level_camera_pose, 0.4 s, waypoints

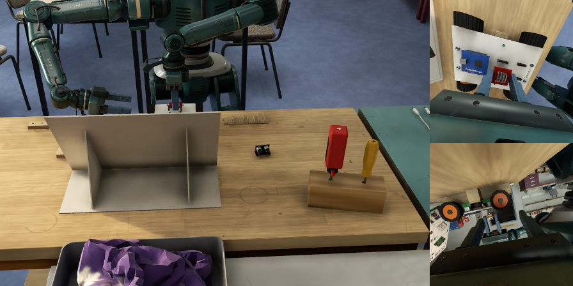R -284 759 1427, 97 21 14, -15 0 99, 74. L -125 733 1389, 0 100 1, -6 -1 100, 35. Base. Camera 844, 0 54 84, 100 0 0
R429690607597521514485500599074 L469683597500600501494499600035 B500500500

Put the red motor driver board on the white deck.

L468686598500600501494499600000
